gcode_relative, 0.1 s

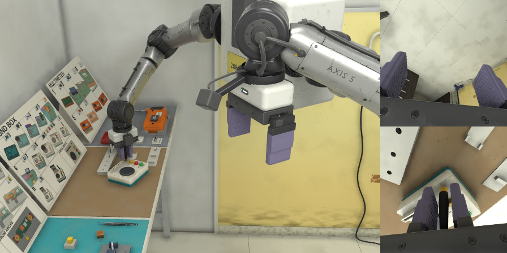R 309 -456 63, 0 0 -100, -99 -14 0, 21. L 367 441 531, 0 0 -100, 0 -100 0, 94. Base. Camera 737 947 847, -40 -81 -42, -89 46 -2

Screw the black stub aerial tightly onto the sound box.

T1 G91 G1 X0.0 Y0.0 Z0.0 A0.0 B0.0 C0.0 S23.7
